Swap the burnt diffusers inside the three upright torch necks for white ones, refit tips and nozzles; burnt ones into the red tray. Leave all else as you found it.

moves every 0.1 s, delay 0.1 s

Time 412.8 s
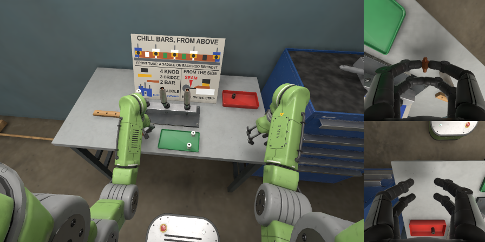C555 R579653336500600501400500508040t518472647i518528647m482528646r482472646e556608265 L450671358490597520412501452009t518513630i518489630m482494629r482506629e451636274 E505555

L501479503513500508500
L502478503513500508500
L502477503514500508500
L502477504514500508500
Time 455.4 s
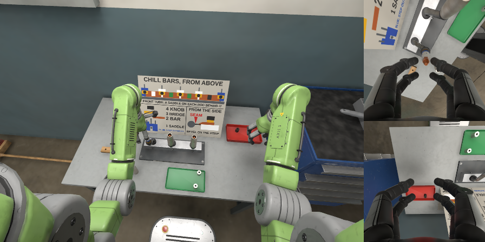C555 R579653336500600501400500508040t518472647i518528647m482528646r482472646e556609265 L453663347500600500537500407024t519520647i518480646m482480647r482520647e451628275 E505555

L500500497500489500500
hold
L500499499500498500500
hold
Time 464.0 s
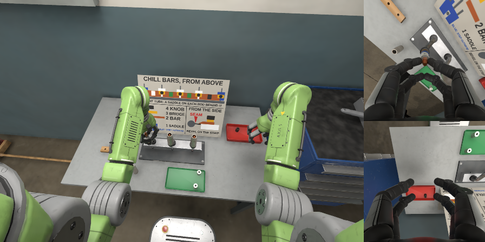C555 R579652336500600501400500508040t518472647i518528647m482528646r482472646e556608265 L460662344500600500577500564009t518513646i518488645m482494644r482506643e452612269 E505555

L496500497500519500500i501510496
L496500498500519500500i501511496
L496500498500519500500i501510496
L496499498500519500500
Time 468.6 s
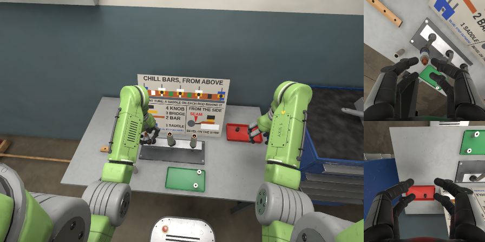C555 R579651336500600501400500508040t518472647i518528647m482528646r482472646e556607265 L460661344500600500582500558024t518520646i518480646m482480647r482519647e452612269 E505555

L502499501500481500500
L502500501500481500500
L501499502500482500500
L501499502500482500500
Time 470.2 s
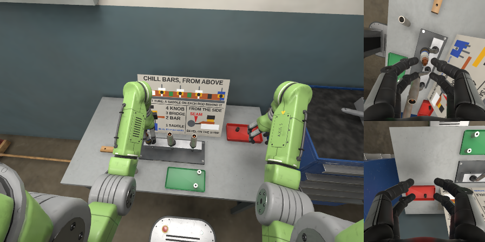C555 R579651336500600501400500508040t518472647i518528647m482528646r482472646e556607265 L462661349500600499479501598024t518520646i518480646m482480647r482519647e453618275 E505555

L499500501500481500500
L499499501500481500500
L499499502500481500500
L498499502500481500500
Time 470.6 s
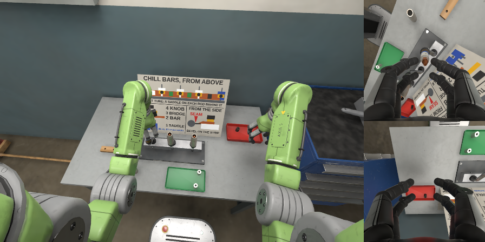C555 R579651336500600501400500508040t518472647i518528647m482528646r482472646e556607265 L462661350500600500452500588024t518520646i518480646m482480647r482519647e453619276 E505555

L498500501500481500500
L498499502500481500500
L498499502500481500500
L498499501500481500500
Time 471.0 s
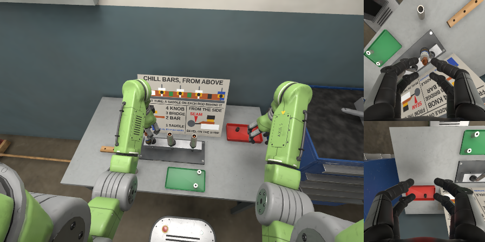C555 R579651336500600501400500508040t518472647i518528647m482528646r482472646e556607265 L461661352500600499429500570024t518520646i518480646m482480647r482519647e453620278 E505555

L497499501500481500500
L497500500500481500500
L497500500500482500500
L497499501501482500500e499499501
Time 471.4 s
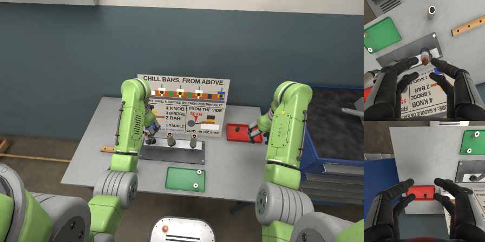C555 R579651336500600501400500508040t518472647i518528647m482528646r482472646e556607265 L460661352500600499412500547024t518520646i518480646m482480647r482519647e453622279 E505555

L497499500501481500500e499496500
L496500499500481500500
L497500500500481500500
L497499500500481500500
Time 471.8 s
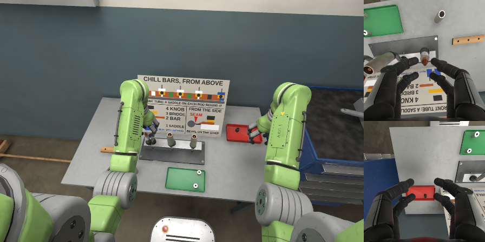C555 R579652336500600501400500508040t518472647i518528647m482528646r482472646e556607265 L459662353500600500402500520024t518520646i518480646m482480647r482519647e452622279 E505555

L497499499500481500500
Re500501501 L496499499500481500500e499498499
L496499499500481500500e499497499
L496499498500481500500
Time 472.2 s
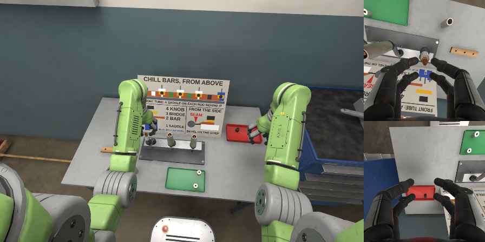C555 R579653336500600501400500508040t518472647i518528647m482528646r482472646e556608265 L457663353500600500400500491024t518520646i518480646m482480647r482519647e452623279 E505555

L497500498500481500500
L497499499500481500500
L497499498500482500500
L497499498501482500500
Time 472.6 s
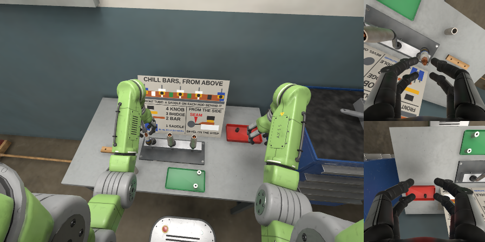C555 R579653336500600501400500508040t518472647i518528647m482528646r482472646e556608265 L456663353500600500407500462024t518520646i518480646m482480647r482519647e452624279 E505555

L497500497500481500500
L498500497500481500500
L498499497500481500500
L497500497500481500500
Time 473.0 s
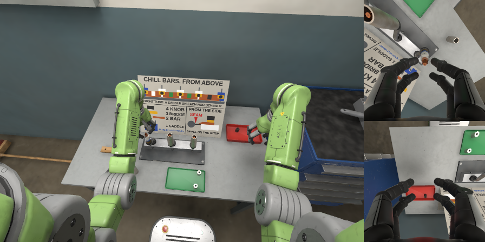C555 R579653336500600501400500508040t518472647i518528647m482528646r482472646e556608265 L455663352500600500422500438024t518520646i518480646m482480647r482519647e451625279 E505555

L497500497500481500500
L498499497500481500500
L498499497500482500500
L498499497500482500500
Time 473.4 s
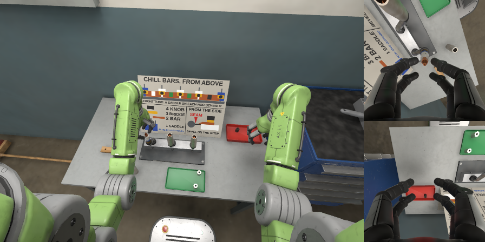C555 R579653336500600501400500508040t518472647i518528647m482528646r482472646e556608265 L454663351500600500443500418024t518520646i518480646m482480647r482519647e451627279 E505555

L498500496500481500500
L498499496500481500500
L498499496500481500500
L498500496500481500500
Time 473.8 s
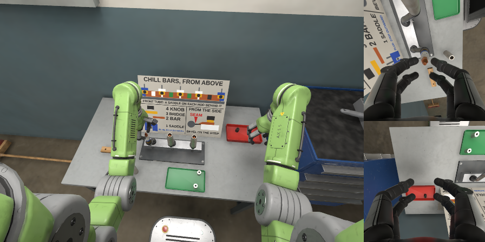C555 R579653336500600501400500508040t518472647i518528647m482528646r482472646e556608265 L453663350500600500469500405024t518520646i518480646m482480647r482519647e451628278 E505555

L499500496500481500500
L499499496500481500500
L500499496500481500500
L500500496500481500500
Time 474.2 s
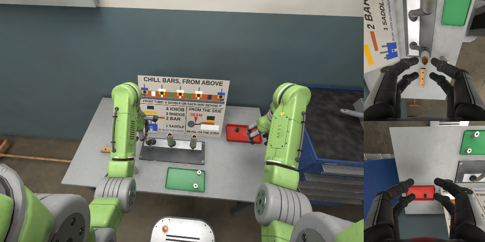C555 R579653336500600501400500508040t518472647i518528647m482528646r482472646e556608265 L452663349500600500498500400024t518520646i518480646m482480647r482519647e451628277 E505555

L500499496500482500500
L500499496500481500500
L500500496500481500500
L500500496500481500500
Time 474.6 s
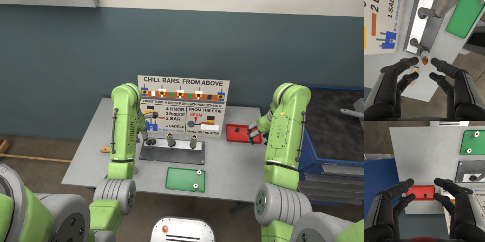C555 R579653336500600501400500508040t518472647i518528647m482528646r482472646e556608265 L453663347500600500527500404024t518520646i518480646m482480647r482519647e451628276 E505555

L501500497500483500500
L501499497500488500500
L500499498501493500500
L500499499500497500500
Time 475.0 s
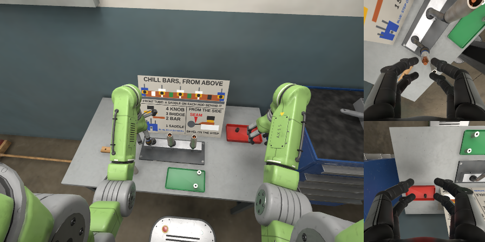C555 R579653336500600501400500508040t518472647i518528647m482528646r482472646e556608265 L453663346500600500547500412024t518520646i518480646m482480647r482519647e451628275 E505555

L500500499500499500500
hold
hold
hold
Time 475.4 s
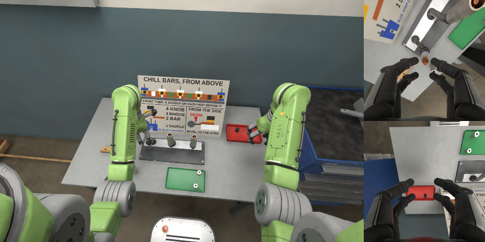C555 R579653336500600501400500508040t518472647i518528647m482528646r482472646e556608265 L453663346500600500549500413024t518520646i518480646m482480647r482519647e451629274 E505555

L500499499
Lt500498500i500502500m500503500r500497500
L501499499t500496500i500504500m500504500
Re500501501 Lt501500500i500501500m500501500r500499500e500495499
Lt501497499i500506498m500506498r500494498
Lt500499500i500501500m500501500r500499500
Lt500498500i500503499m500504499r500497499
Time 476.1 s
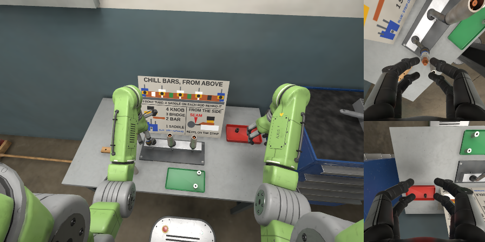C555 R579654336500600501400500508040t518472647i518528647m482528646r482472646e556609265 L453664346500600500549500413019t519518646i518483646m482483646r482516646e451628274 E505555

Lt500495499i500508498m500508498r500492498
Lt500500501i500499501m500499501r500501501
Lt500499500i500502500m500502500r500498500
Lt500495498i500507497m500506498r500494498
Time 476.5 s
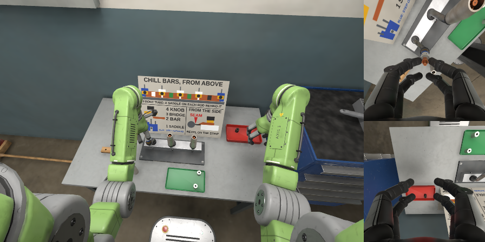C555 R579654336500600501400500508040t518472647i518528647m482528646r482472646e556609265 L453664346500600500549500413013t519515646i518486646m482488646r482512646e451628274 E505555

Lt500490496i500514494m500514494r500486494
Li500513495
Lt500491497
Lm500507497r500493497
hold
Li500513495
hold
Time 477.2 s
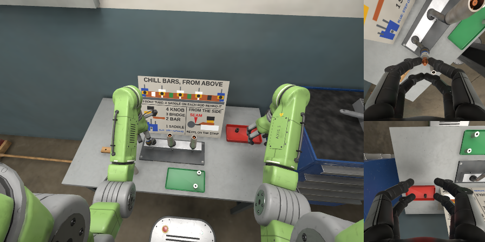C555 R579654336500600501400500508040t518472647i518528647m482528646r482472646e556609265 L453664346500600500549500413009t519513646i518488645m482494643r482506643e451628274 E505555

hold
L499499499500504500500
L499499500500509500500
L499499501500514500500
L499499502500517500500
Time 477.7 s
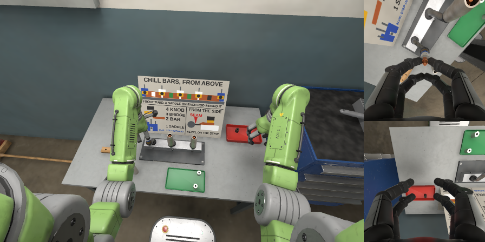C555 R579654336500600501400500508040t518472647i518528647m482528646r482472646e556609265 L453664347500600500541500409009t519513646i518488646m482494643r482506643e451628274 E505555

L499499502500518500500
L500499502500519500500
L500499502500519500500
L500499502500519500500
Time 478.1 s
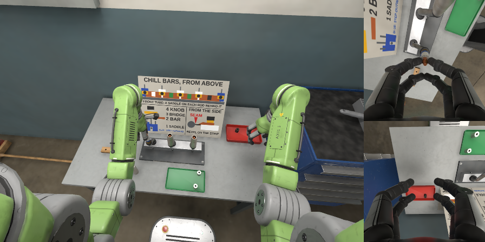C555 R579654336500600501400500508040t518472647i518528647m482528646r482472646e556609265 L453664348500600500514500401009t519513646i518488646m482494643r482506643e451627275 E505555

L500499502500519500500
L501499502501520500500
L501499502501519499500
L501500502500519499500
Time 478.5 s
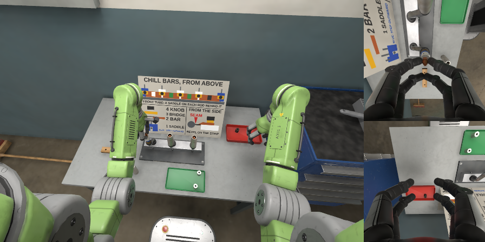C555 R579654336500600501400500508040t518472647i518528647m482528646r482472646e556609265 L453664350500600500484500401009t519514646i518489646m482494643r482506643e451625276 E505555

L501500502500519500500
L501499502500519500500
L502499502500519500500
L502499501500519500500
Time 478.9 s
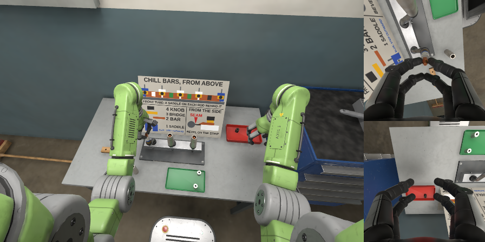C555 R579654336500600501400500508040t518472647i518528647m482528646r482472646e556609265 L454664351500600500456500410009t519514646i518489646m482494643r482506643e451624277 E505555

L502499501501519500500
L502499502501519500500
L503499501500519500500
L503499501500519500500
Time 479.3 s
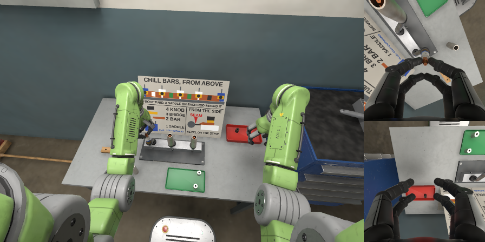C555 R579654336500600501400500508040t518472647i518528647m482528646r482472646e556609265 L455664352500600500432500426009t519514646i518489646m482494643r482506643e451623277 E505555

L503499501500518500500
L504499501500518500500
L504500501500519500500
L503499500500519500500
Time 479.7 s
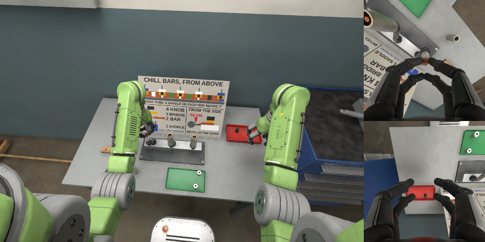C555 R579654336500600501400500508040t518472647i518528647m482528646r482472646e556609265 L456664353500600500414500448009t519514646i518489645m482494643r482506643e452621278 E505555

L503499500500519500500
L504499500500519500500
L504499499501519500500
L503499499501518499500
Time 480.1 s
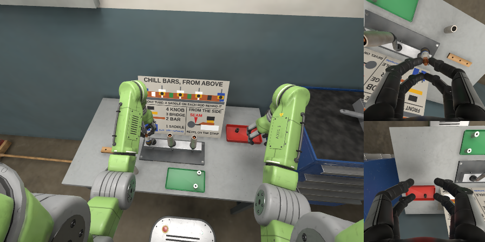C555 R579654336500600501400500508040t518472647i518528647m482528646r482472646e556609265 L457664353500600500403500476009t519514646i518489645m482494643r482506643e452620278 E505555

L503499499500518499500
L503499498500519500500
L504499498500519500500
L504500498500519500500
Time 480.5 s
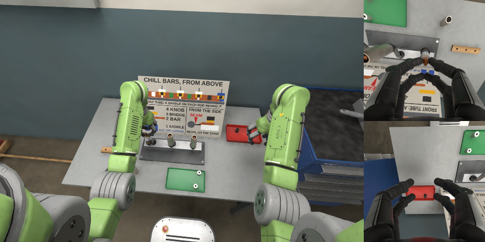C555 R579654336500600501400500508040t518472647i518528647m482528646r482472646e556609265 L458664353500600500400500504009t519514646i518489646m482494643r482506643e452619278 E505555

L504500498500519500500
L504499498500519500500i500511495
L503499498500519500500
L503500498500518500500
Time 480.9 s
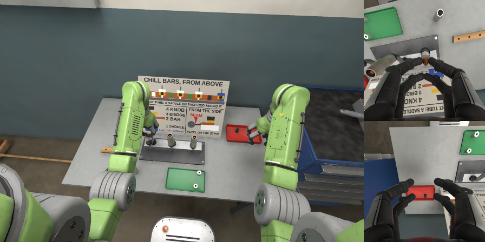C555 R579654336500600501400500508040t518472647i518528647m482528646r482472646e556609265 L460664353500600500406500533009t519514646i518489646m482494643r482506643e453618277 E505555

L503500497500518500500
L503500497500519500500
L503500497500519500500
L503499496500519500500
